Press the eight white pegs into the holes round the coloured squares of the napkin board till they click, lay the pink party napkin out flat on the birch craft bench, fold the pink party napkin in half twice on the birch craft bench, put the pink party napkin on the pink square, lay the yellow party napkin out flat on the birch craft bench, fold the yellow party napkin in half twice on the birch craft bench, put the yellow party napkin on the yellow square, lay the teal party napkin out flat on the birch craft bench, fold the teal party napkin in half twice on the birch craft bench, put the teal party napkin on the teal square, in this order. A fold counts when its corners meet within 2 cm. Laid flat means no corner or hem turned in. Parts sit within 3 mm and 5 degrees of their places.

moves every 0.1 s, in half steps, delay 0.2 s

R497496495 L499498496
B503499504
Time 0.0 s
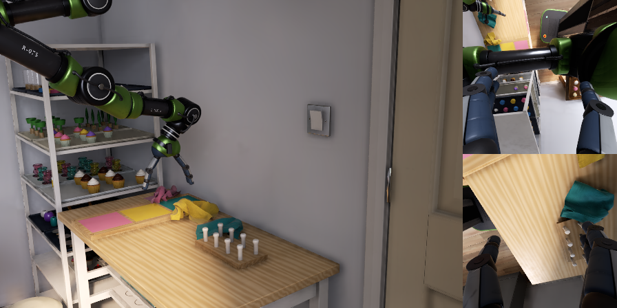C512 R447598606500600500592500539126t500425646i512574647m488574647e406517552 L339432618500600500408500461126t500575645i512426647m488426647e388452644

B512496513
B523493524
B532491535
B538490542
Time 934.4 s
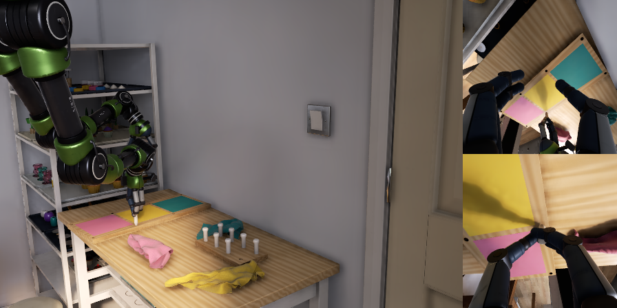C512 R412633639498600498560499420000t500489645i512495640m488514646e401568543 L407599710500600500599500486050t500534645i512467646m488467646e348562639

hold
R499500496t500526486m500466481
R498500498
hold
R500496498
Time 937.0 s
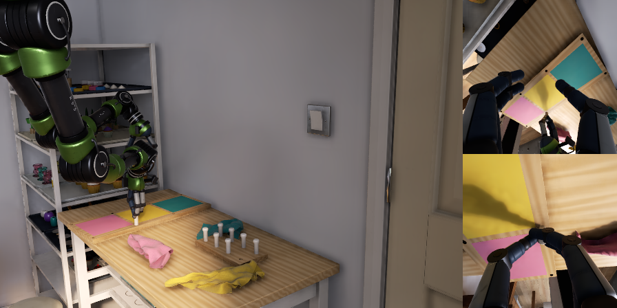C512 R412635639497600496560499420000t500489645i512493639m488514646e402567545 L407599710500600500599500486050t500534645i512467646m488467646e348562639

R499516494498500502500
R499518494
hold
hold
R498516491500502500500t500529481i500493496m500472487
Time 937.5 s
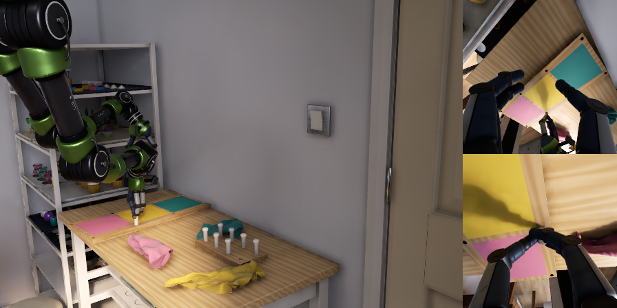C512 R412635640496600496560499420000t500490644i512493639m488514646e402567545 L407599710500600500599500486050t500534645i512467646m488467646e348562639

R498518489
hold
R500498498
hold
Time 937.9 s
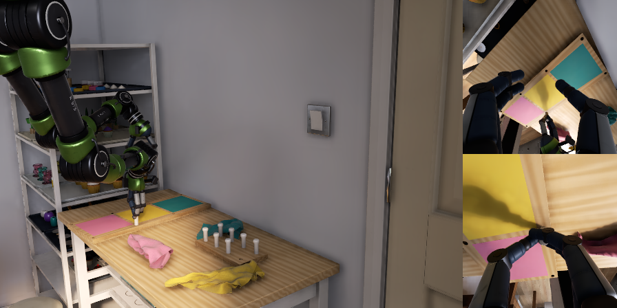C512 R412636640496600497559500419000t500491643i512492638m488514646e402567545 L407599710500600500599500486050t500534645i512467646m488467646e348562639

R500498498500498500500
R500498498
hold
hold
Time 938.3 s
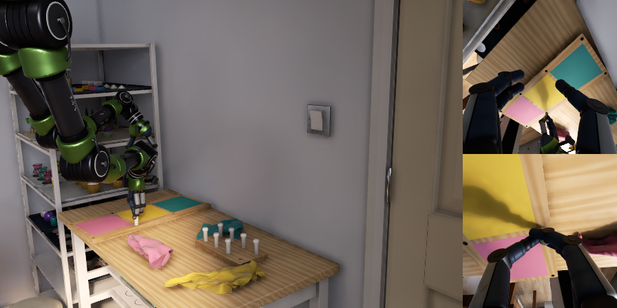C512 R412636640496600496559499419000t500492642i512493638m488514647e402567545 L407599710500600500599500486050t500534645i512467646m488467646e348562639

R500496498
Rt500522488i500495498m500475488
R502494498t500518491i500498500m500478490
Rt500521489i500497499m500475488
R498498498t500524485i500493497m500472486
R498500498t500525484i500493496m500471485
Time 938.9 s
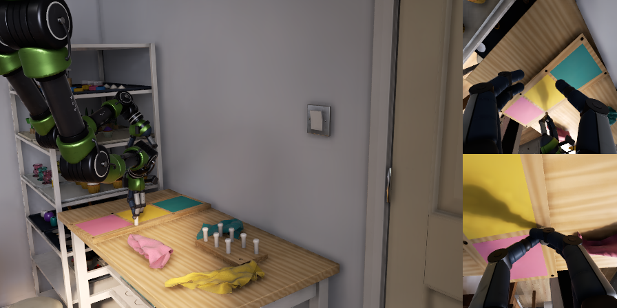C512 R412635640496600496560500420000t500492643i512493639m488515647e402567545 L407599710500600500599500486050t500534645i512467646m488467646e348562639

Rt500525485
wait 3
Rt500521488i500494498m500476489
Rt500509498i500508506m500488496
Rt500478508i500538514m500515504
Rt500453508i500563512m500546503
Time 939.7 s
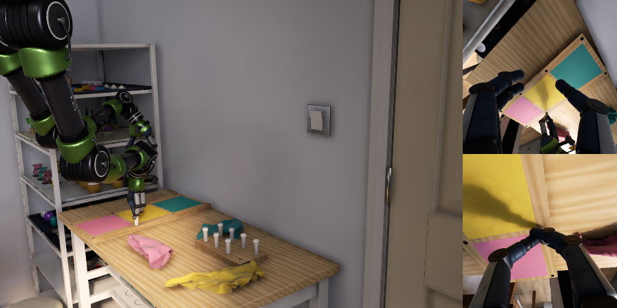C512 R412635640496600497560500420000t500493643i512494639m488515647e402567545 L407599710500600500599500486050t500534645i512467646m488467646e348562639

Rt500441503i500571508m500547501
Rt500453497i500549498
Rt500472494i500526495m500525494
Rt500486495i500515495
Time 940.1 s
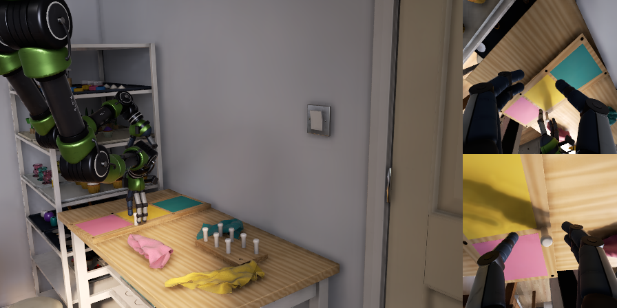C512 R412636640496600496560500420091t500446651i512553652m488555652e402567545 L407599710500600500599500486050t500534645i512467646m488467646e348562639

Ri500509497
R500492498t500503499i500499498m500497499
R501474496t500512500i500490499m500490499
R501452496t500512500m500489499
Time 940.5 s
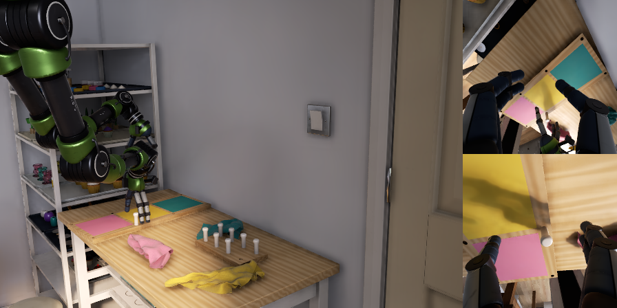C512 R412635640496600496560500420126t500426645i512572647m488573647e402567545 L407599710500600500599500486050t500534645i512467646m488467646e348562639

R504428493t500511499i500490499m500490499
R511418488t500511500i500489500m500489500
R530426473500504500500t500512500i500488500m500488500
R549444459500506498500t500512500i500488500m500488500
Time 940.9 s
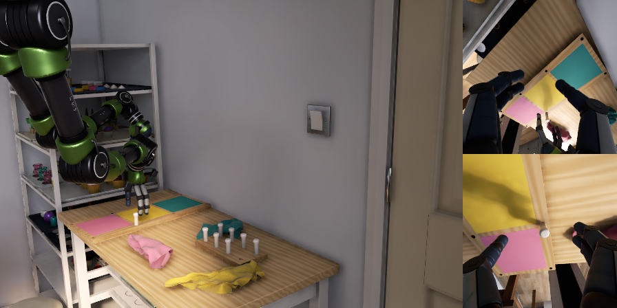C512 R412627640496600497560500420102t500440645i512559647m488559646e402567544 L407599710500600500599500486050t500534645i512467646m488467646e348562639

R564464445500508498500t500511500i500488500m500488500
R571478439500510498500t500512500i500488500m500488500
R574486437502510498500t500512500i500488500m500488500
R576490436502510498500t500512500i500488500m500488500
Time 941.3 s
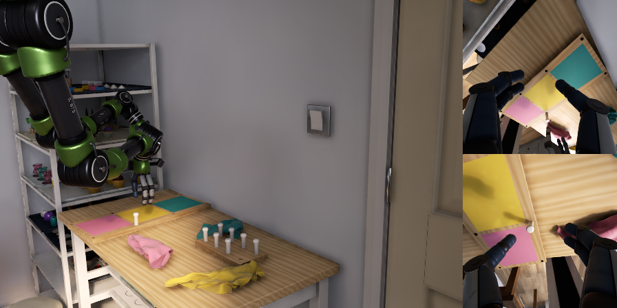C512 R421618633497600498557500418074t500454646i512545647m488545647e403569540 L407599710500600500599500486050t500534645i512467646m488467646e348562639

R576490436501510496500t500512500i500488500m500488500
R576490436501510496500t500502500i500499500m500499500
R574490437501510496500t500512497i500491498m500491498
R574492437500510498500t500505500i500495500m500495500
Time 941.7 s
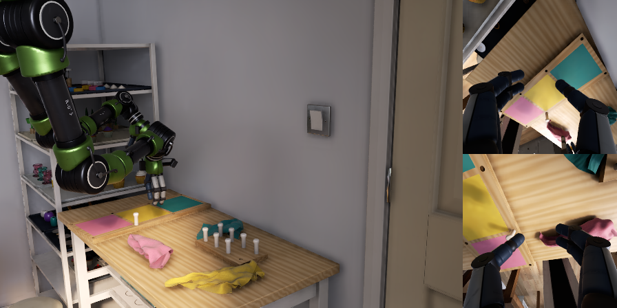C512 R433616623498600499552500414047t500468646i512532647m488532647e404570533 L407599710500600500599500486050t500534645i512467646m488467646e348562639

R574492437501510496500t500511498i500492499m500492499
R574492435500510498500t500498501i500501501m500501501
R576492436500510498500t500498501i500500501m500500501
R578494436500508498500
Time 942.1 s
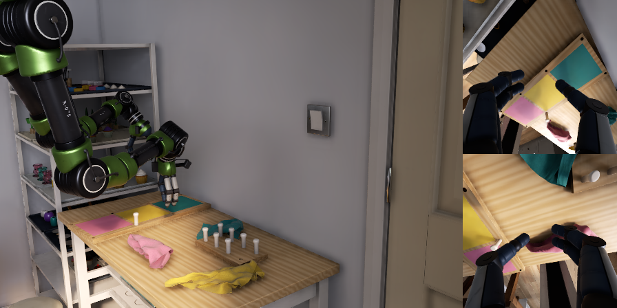C512 R446615613499600500547500412033t500476644i512526646m488526646e405571528 L407599710500600500599500486050t500534645i512467646m488467646e348562639

R580498436500508498500i500499500m500499500
R580502436500508498500
R578502436500510500500
R578502434500510500500
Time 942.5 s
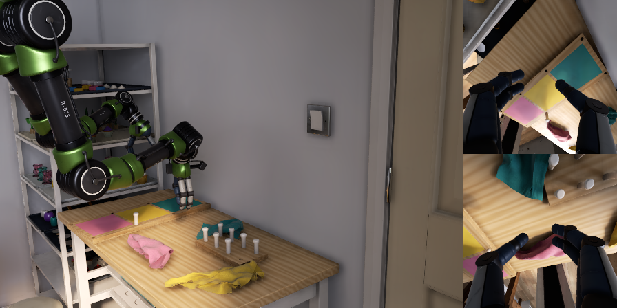C512 R460615602500600501542501409037t500473646i512527647m488527647e406571525 L407599710500600500599500486050t500534645i512467646m488467646e348562639

R576502434498510500500
R578504434498510500500
R578504434498508500500
R578502436500508498500
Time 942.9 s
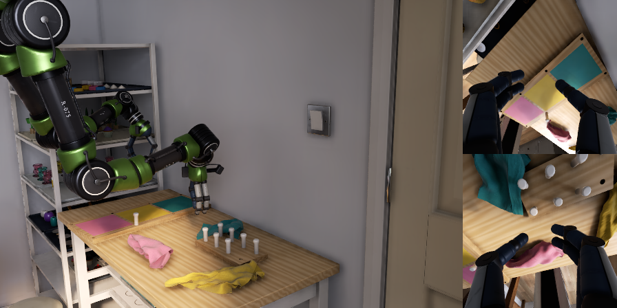C512 R473615592499600501537501407037t500473646i512526647m488526647e410571524 L407599710500600500599500486050t500534645i512467646m488467646e348562639

R578502436500508498500
R573508439500510500500
R565524448498508500500
R551542459498506500500
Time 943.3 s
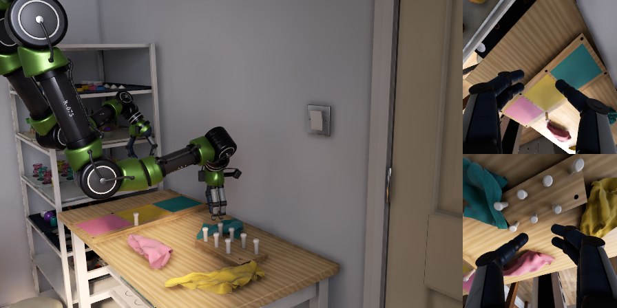C512 R486616582500600501532501405037t500473646i512526647m488526647e415570524 L407599710500600500599500486050t500534645i512467646m488467646e348562639

R530550473
R513546486
R501530494
hold
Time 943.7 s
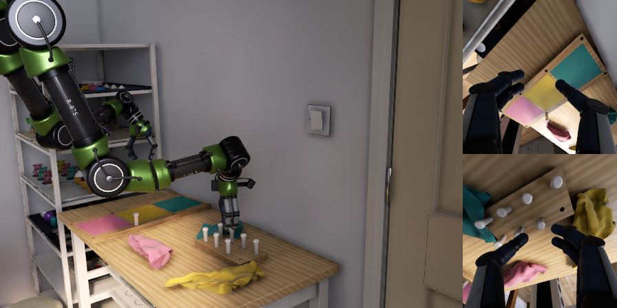C512 R495623575499600500529500404037t500473646i512526647m488526647e421568524 L407599710500600500599500486050t500534645i512467646m488467646e348562639

hold
hold
R500508500
R500516502
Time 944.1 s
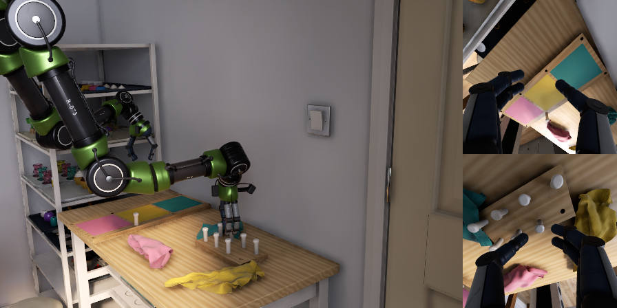C512 R495626575499600500529500404037t500473646i512526647m488526647e421568523 L407599710500600500599500486050t500534645i512467646m488467646e348562639

R498528502
R496536501
R496540501500502498500
R495540503
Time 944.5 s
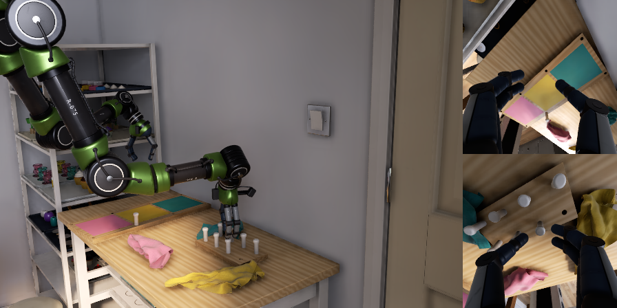C512 R495629575499600500529500404037t500473646i512526647m488526647e421568524 L407599710500600500599500486050t500534645i512467646m488467646e348562639

R496534501
R498526502
R498516500
hold
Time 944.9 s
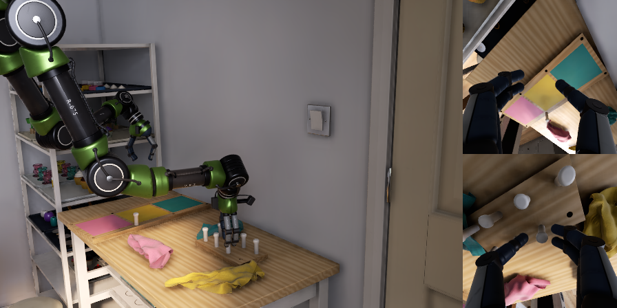C512 R494635576500600500528500404037t500473646i512526647m488526647e421568524 L407599710500600500599500486050t500534645i512467646m488467646e348562639

hold
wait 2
Rt500506500i500495500m500495500
hold
Ri500495500m500495500
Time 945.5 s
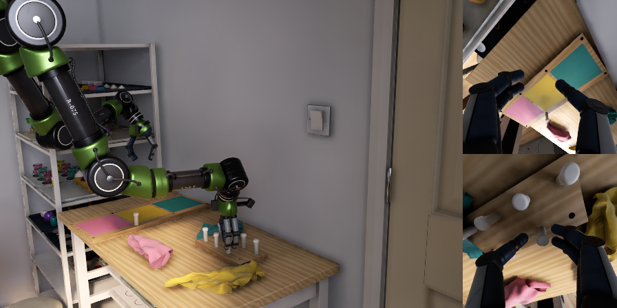C512 R494637576500600500528500404037t500473646i512526647m488526647e421568524 L407599710500600500599500486050t500534645i512467646m488467646e348562639

Rt500506500i500495500m500495500
Rt500506500i500495500m500495500
Rt500506500i500495500m500495500
Rt500506500i500495500m500495500
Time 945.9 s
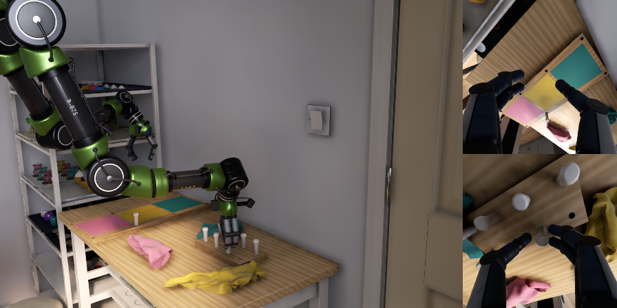C512 R494637576500600500528500404025t500479646i512521647m488521647e421568524 L407599710500600500599500486050t500534645i512467646m488467646e348562639

Rt500506500i500495500m500495500
Rt500506500i500495500m500495500
Rt500506500i500495500m500495500
Rt500506500i500495500m500495500
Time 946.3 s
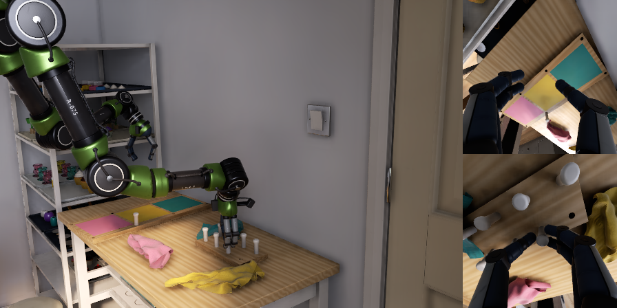C512 R494637576500600500528500404012t500486646i512515647m488515647e421568524 L407599710500600500599500486050t500534645i512467646m488467646e348562639

Rt500501500i500499500m500499500
Rt500513494i500490496m500491496
Rt500524485i500481490m500481490
Rt500532478i500474486m500474486
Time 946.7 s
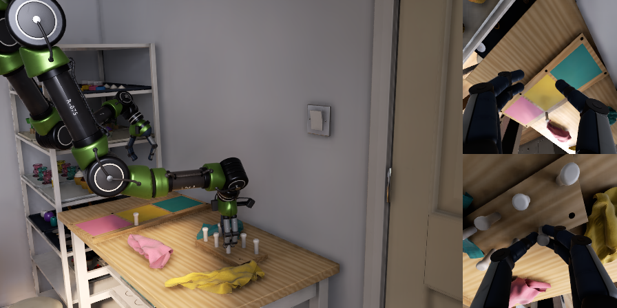C512 R494637576500600500528500404005t500490647i512512647m488512647e421568524 L407599710500600500599500486050t500534645i512467646m488467646e348562639

Rm500476487
Rm500476488
hold
Rt500525483m500478488
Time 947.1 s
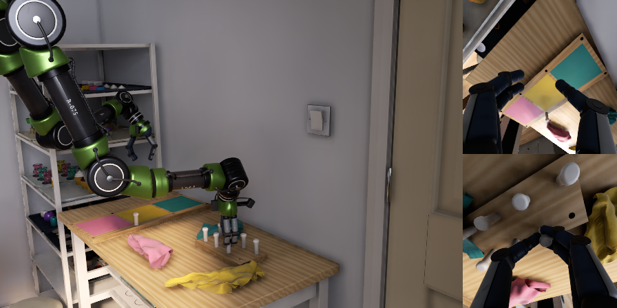C512 R494637576500600500528500404000t500495643i512509645m488510645e421568524 L407599710500600500599500486050t500534645i512467646m488467646e348562639

hold
hold
hold
hold
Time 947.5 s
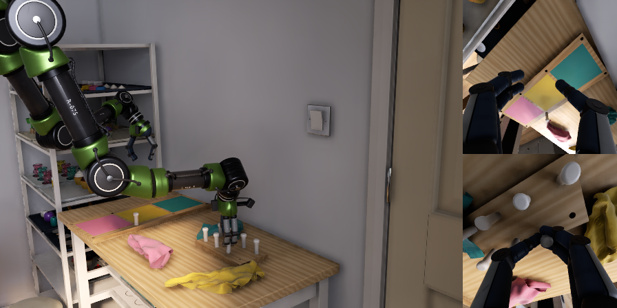C512 R494637576500600500528500404000t500497642i512508645m488508645e421568524 L407599710500600500599500486050t500534645i512467646m488467646e348562639

R500496500
R500490500
R500486498
R500484498
R498484498
R498484498
